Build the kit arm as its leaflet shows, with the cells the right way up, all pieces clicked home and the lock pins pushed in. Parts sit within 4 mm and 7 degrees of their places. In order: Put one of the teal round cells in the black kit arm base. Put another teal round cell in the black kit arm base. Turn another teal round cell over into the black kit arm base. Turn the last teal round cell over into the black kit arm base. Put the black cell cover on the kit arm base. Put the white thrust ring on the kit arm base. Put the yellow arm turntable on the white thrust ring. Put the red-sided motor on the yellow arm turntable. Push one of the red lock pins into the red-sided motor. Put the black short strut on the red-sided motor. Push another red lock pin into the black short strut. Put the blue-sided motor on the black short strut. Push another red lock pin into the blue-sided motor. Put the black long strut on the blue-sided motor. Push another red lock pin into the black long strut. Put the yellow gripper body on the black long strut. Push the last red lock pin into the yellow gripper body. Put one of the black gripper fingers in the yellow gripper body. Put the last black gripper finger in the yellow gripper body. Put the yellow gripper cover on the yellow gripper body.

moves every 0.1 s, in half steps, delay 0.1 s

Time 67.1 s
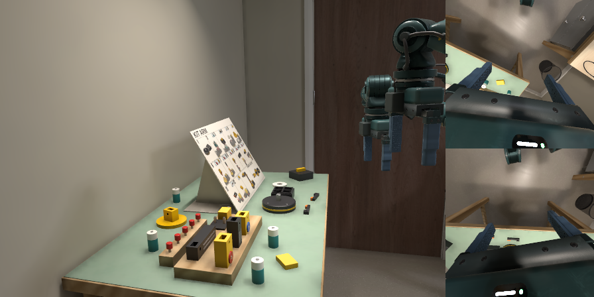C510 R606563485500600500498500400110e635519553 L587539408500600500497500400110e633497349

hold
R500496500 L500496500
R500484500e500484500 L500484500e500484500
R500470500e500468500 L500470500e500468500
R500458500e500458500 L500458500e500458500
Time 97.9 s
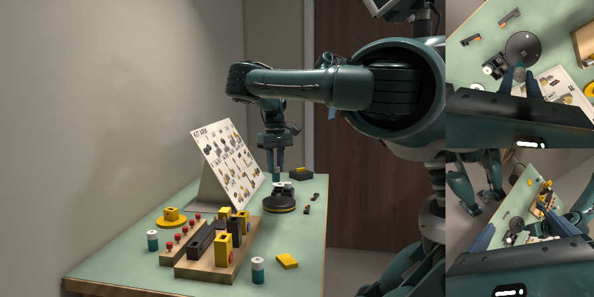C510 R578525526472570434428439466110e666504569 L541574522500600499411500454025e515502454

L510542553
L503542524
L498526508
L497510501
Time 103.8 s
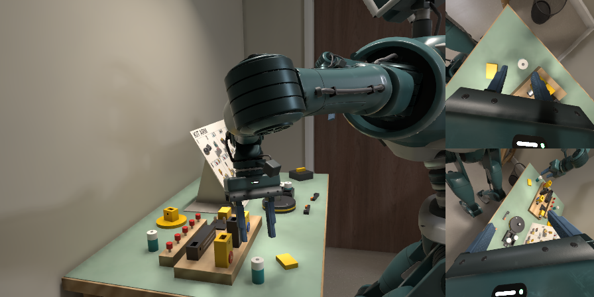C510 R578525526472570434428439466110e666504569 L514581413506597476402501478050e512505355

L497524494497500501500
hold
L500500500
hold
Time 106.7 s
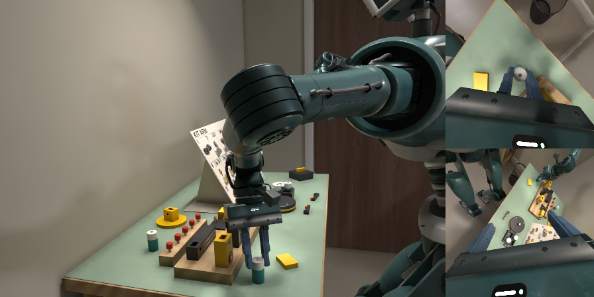C510 R578525526472570434428439466110e666504569 L513593411505597475402500479025e512508356

R448526490476510507460 L502456522509502496500
R434534487470512509460 L504456543516504491500
R426540490466514509461 L507458563525504486500
R428540491466514509500 L510464574532506483500
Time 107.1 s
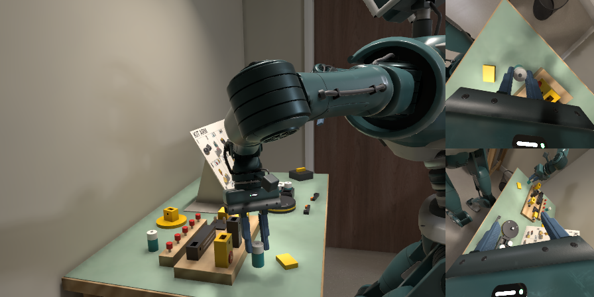C510 R568531524465557425429432481080e661507571 L514585415508598482402505481025e513507354

R431540490465514511500 L510466578535506482500
R431542490465514511500 L509466580535506482500
R430544492466516509500 L511466581535506482500
R431546493466516509500 L510466578534506484500
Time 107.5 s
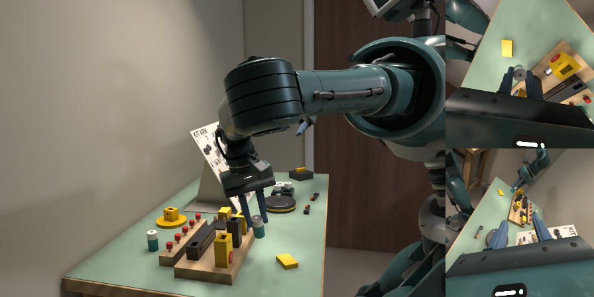C510 R553540521455533417433426507050e652516572 L516577432520598505403521488025e512506356

R433546494465514511500 L510464578534506484500
R438546494466514509500e453566486 L512466579533506481500
R450538496471512507500e463554485 L510468578533506481500
R466526495481508506500 L510468578535506482500
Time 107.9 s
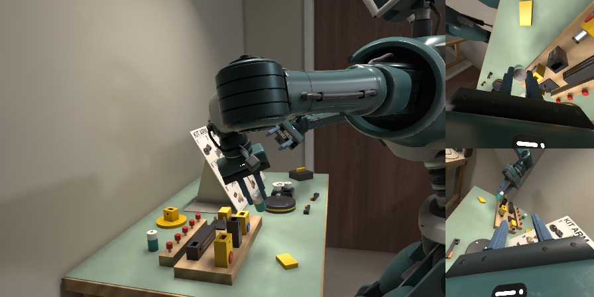C510 R538550520445509417440427533050e642529570 L518570449533590527406535500025e508505360

R483512498492504502500 L512470579535504482500
R496504500497502501500 L512474579535504482500
L509476580534506484500
L509476580534506484500
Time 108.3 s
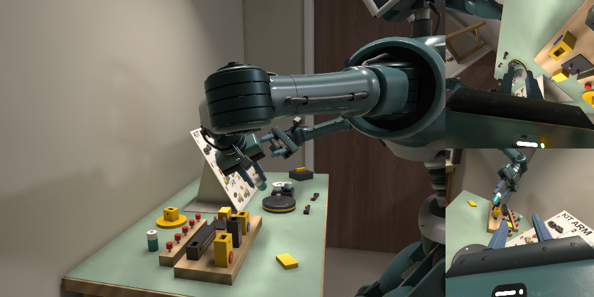C510 R534553519441500419443429542050e638535568 L521563466546575547412545514025e505507367

L512478579533506481500e482524547
L512478579533506481500e483530548
R500500500 L509480580534504484500e486536551
L509480580534504484500e490548552
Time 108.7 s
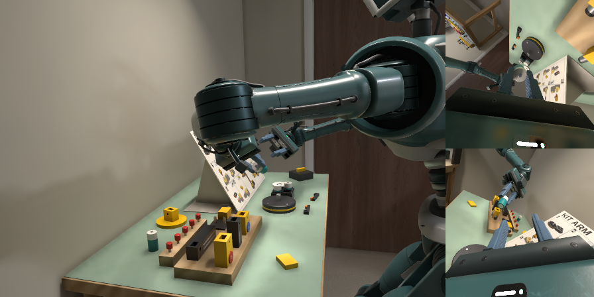C510 R534553519441500419443429542050e638535568 L523558484557555561419551530025e500513377

L510478578535506482500e497564553
L510480574532506483500e504576556
L509484559525504486500e509570546
L506490540518502492500e510552533
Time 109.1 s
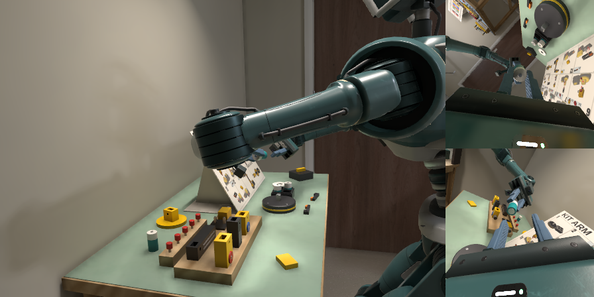C510 R534553519441500419443429542050e638535568 L525553501566531569427551546025e499526389

L503494520509500496500e507528517
L501498507
hold
hold
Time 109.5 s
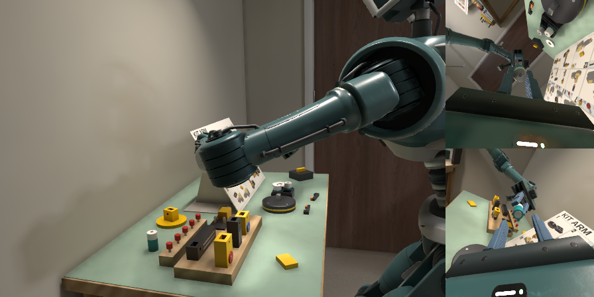C510 R534553519441500419443429542050e638535568 L526552507567522570430550551025e501533394

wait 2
R497500494
R491502486
R483506477
R478508470
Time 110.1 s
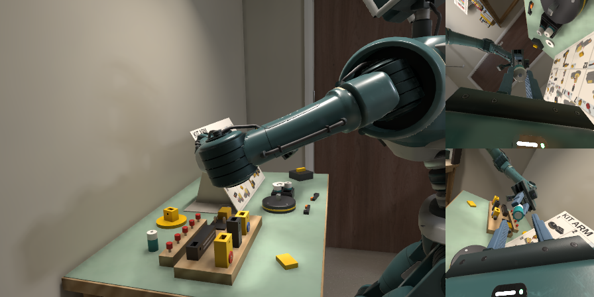C510 R533554518441500419443429542050e637535568 L526552507567523570430550551025e501533394

R476506469
R479502471
R485500478
R490500485
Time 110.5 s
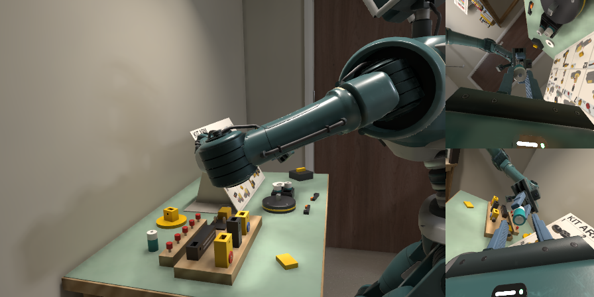C510 R528555511441500419443429542050e632538566 L526552507567523570430550551025e501533394

hold
hold
R500500500500500500460
R500500500500500500460
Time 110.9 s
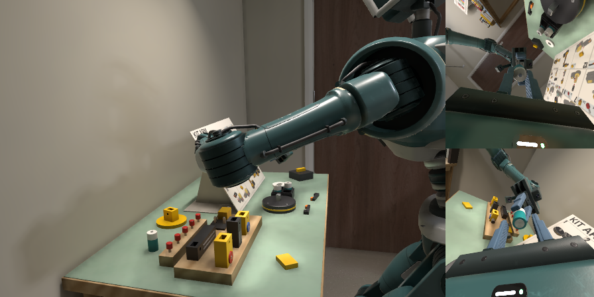C510 R527555509441500419443429542050e631539566 L526552507567523570430550551025e501533394

R500500500500500500460
R500500500500500500462
hold
R500500500
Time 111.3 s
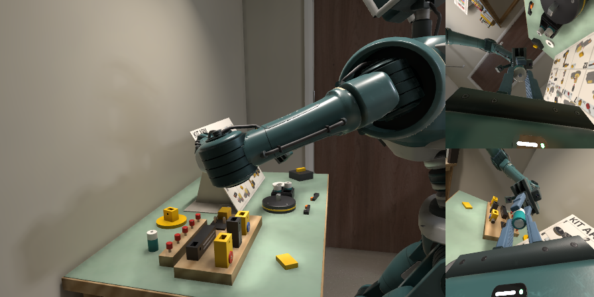C510 R527555509441500419443429542025e631539566 L526552506567523570430550551025e501533394

hold
hold
L500500500501500498525
hold
hold
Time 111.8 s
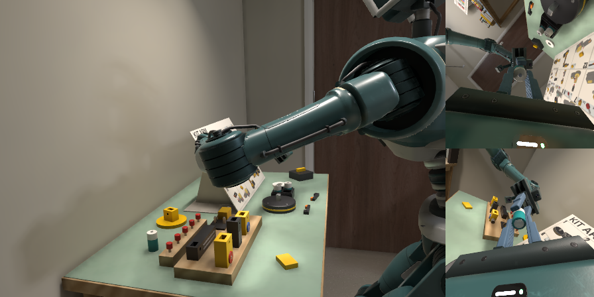C510 R527555509441500419443429542024e631538566 L526552507567522570430550551029e501533394

hold
hold
hold
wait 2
R508500511 L492500489
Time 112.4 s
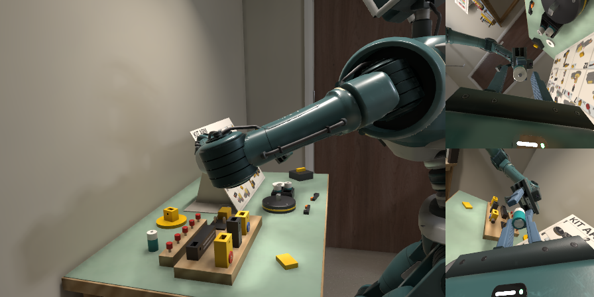C510 R527555509441500419443429542024e631538566 L526552506568522570430550551050e501533394

R517500523501500498500 L485500478e508512481
R527500535504500497500 L472500464498500504500e511518472
R530504541506498497500 L461504454495500504500e508506468
R526508537515496492500 L450508453488498509500
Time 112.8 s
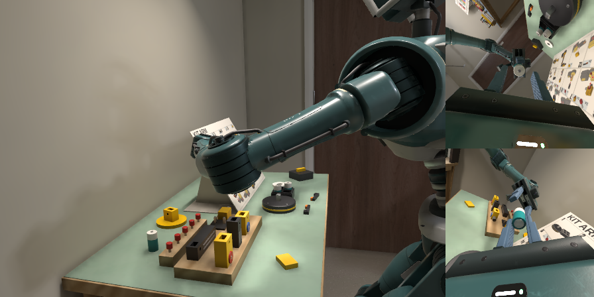C510 R530555514441501419442429541024e635537567 L522552502567523570430550551050e502535390

R516512525525496486500 L444512456480498516500
R512516520532494483500 L437516457475496521500
R510516519534494484500 L434518458473496522500
R510516519535494482500e491446513 L434518458472496523500
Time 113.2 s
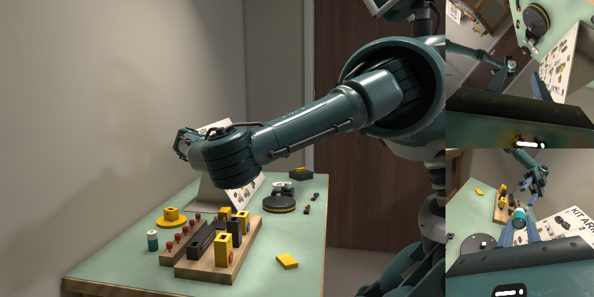C510 R534557520445520419435429527024e637528570 L510555492563539568424548543050e502530384

R510518519535494482500e492444511 L436518459472496523500
R510516519533494481500 L436520459472496523500
R510516519533494481500 L436522459472496523500
R510516519534494484500 L436524459472496523500e494470503
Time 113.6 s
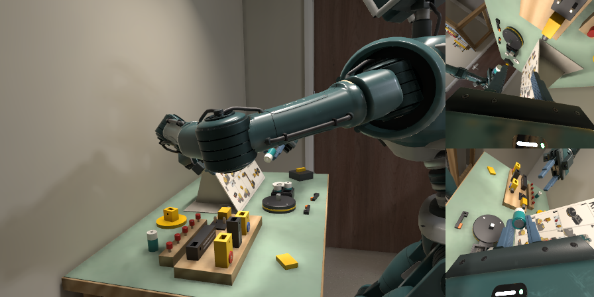C510 R537561524453547425425434506024e635517572 L496559483552562559415542531050e500523382

R510516519534494484500 L436524459473496522500e494474508
R512516520533494481500 L437524457473496522500e494476508
R512516520533494481500 L439526458472496523500
R510516519534494484500 L438528460472496523500
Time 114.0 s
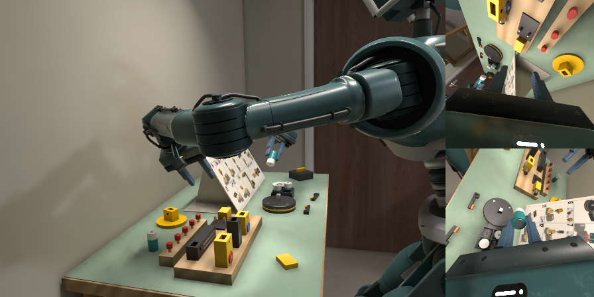C510 R539565529464570438418445487024e631509573 L482564473538581545408533520050e499517384

R509516521534494484500 L436530459472496523500
R511516522535494482500e468458492 L437532457472496523500
R511516522533494481500 L439532458472498523500
R511514522532494483500 L439532458472498523500
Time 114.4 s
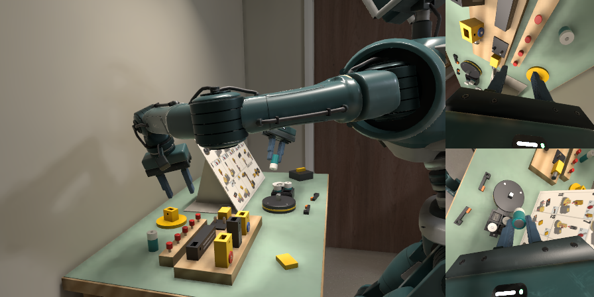C510 R541568534476587457413461471024e625501571 L468571464522594527403520511050e498514387

R511516522534494484500 L439532458474496522500
R511514522535494482500 L446532462477496522500
R511512522533496481500 L453536465478496520500
R511514522531496485500 L468540478484498512500
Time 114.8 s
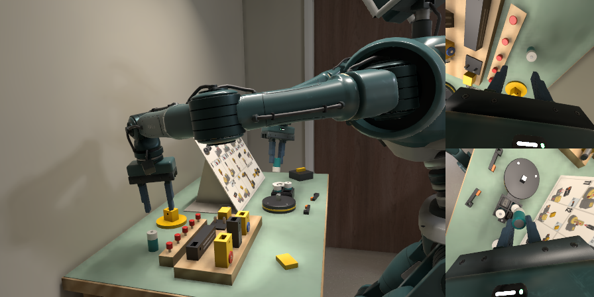C510 R544572538490597480411482459024e618494569 L455578455506600508400505506050e497514391

R508520518527494487500 L486536492493500505500
R505530512519496490500e471492487 L495524497
R502534505
R501522503503500499500
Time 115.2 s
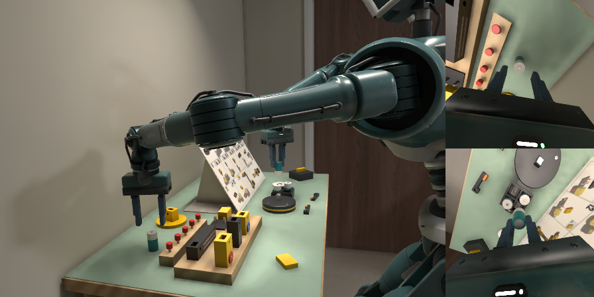C510 R546576542500600499411499454024e611491565 L451585452500600500400500505050e497516394

R502508501 L502498501
hold
R501500498
hold
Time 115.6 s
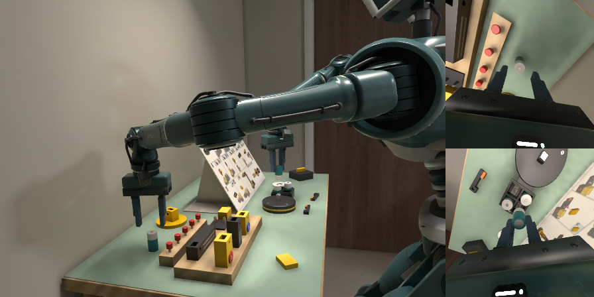C510 R546579543500600500411500454024e610492565 L451585452500600500400500505050e497516394

R502506501
R501514503
R501528503
R500536500
R500530500
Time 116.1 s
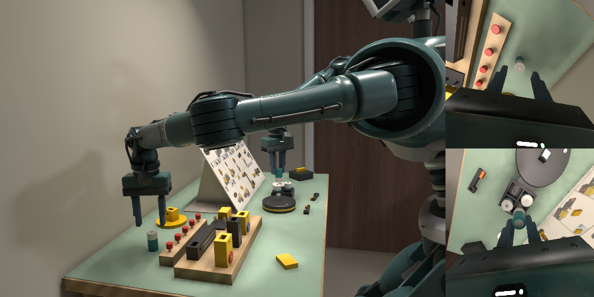C510 R546583543500600500411500454024e609494565 L451585452500600500400500505050e497516394

R500520500
R500512500
R500506500
hold
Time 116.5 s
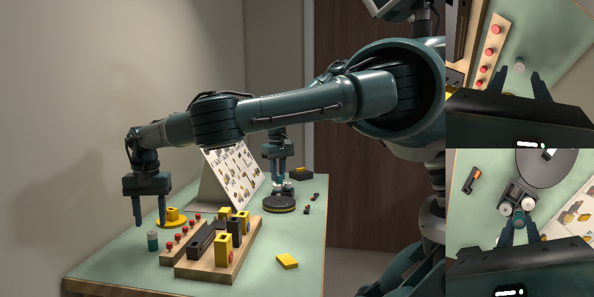C510 R546588543500600500411500454024e608497565 L451585452500600500400500505050e497516394

hold
R500500500
hold
R500502500
R500506500
R500512500
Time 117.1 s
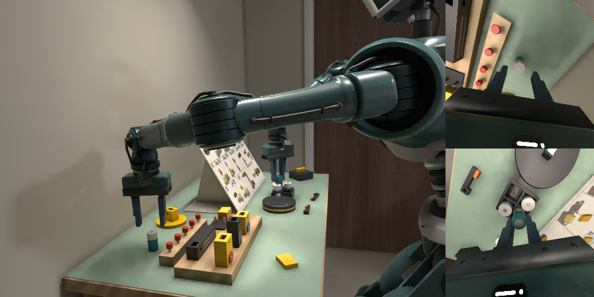C510 R546589543500600500411500454024e608497565 L451585452500600500400500505050e497516394

R500522500
R500528500
R500522500
R500512500
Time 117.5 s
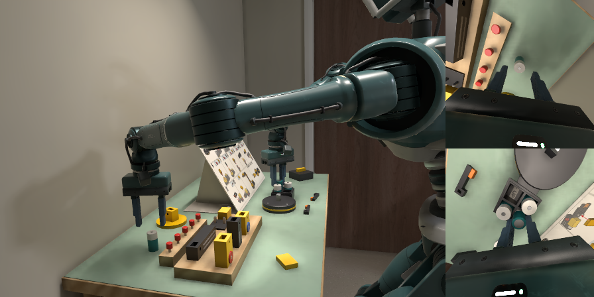C510 R546593543500600500411500454024e607500565 L451585452500600500400500505050e497516394

hold
R500502500
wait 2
R500502500500500500510
R500502500500500500508
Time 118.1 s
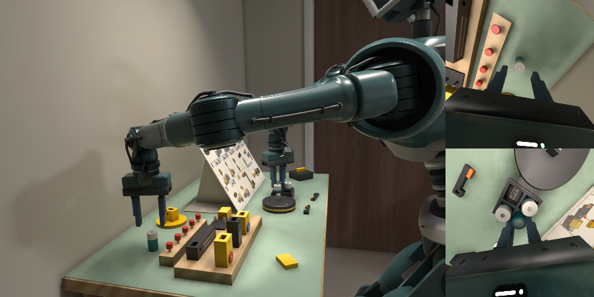C510 R546594543500600500411500454024e606500565 L451585452500600500400500505050e497516394

hold
hold
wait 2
R500486500 L500512500
R500472500 L501524498502498501500
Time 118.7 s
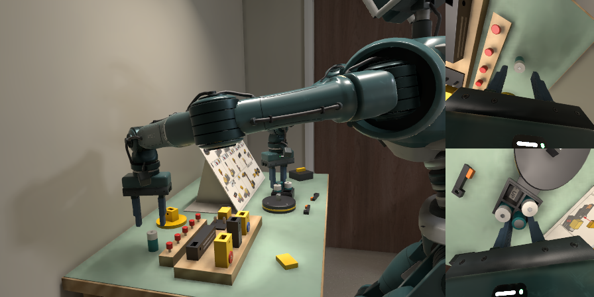C510 R546594543500600500411500454032e606501565 L451585452500600500400500505050e497516394

R498456499499500502500e512470502 L501532498
R498448495495500502518 L499534497500500500500
R496452491486502506500 L500528500
R494464486478504511500 L500516500500500500460
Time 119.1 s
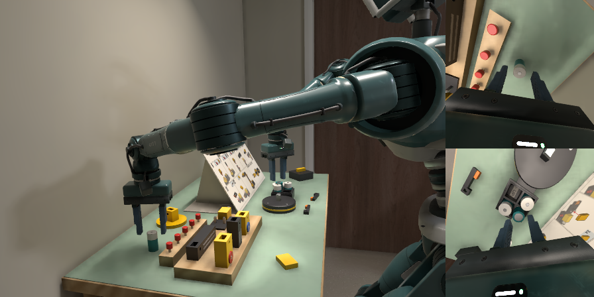C510 R546586542499600499411499454037e609495565 L451591452500600501400500505050e497519394

R492474482472504514500 L499508502500500500460
R489478478468506517500 L500502500500500500460
R489478478465506518500 L500500500500500500460
R492476477466506516500
